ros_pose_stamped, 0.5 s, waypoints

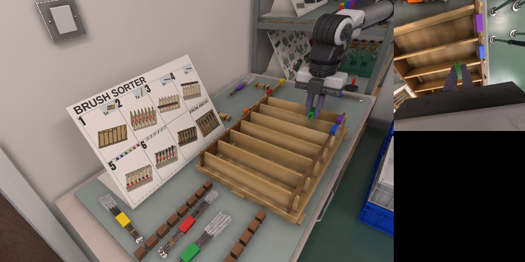R 602 48 938, 1 0 -100, -100 0 -1, 12. Base. Camera 455 673 1308, 58 -57 -58, -75 -65 -10
pose: {position: {x: 0.6019, y: 0.0475, z: 0.9382}, orientation: {x: -0.708, y: 0.706, z: -0.003, w: 0.001}}
gripper: {position: 0.0122}
base: {forward: 0.0000, left: 0.0000, turn_left: 0.000}

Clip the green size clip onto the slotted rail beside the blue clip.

pose: {position: {x: 0.5446, y: 0.0909, z: 0.9292}, orientation: {x: -0.708, y: 0.706, z: 0.000, w: 0.001}}
gripper: {position: 0.0002}
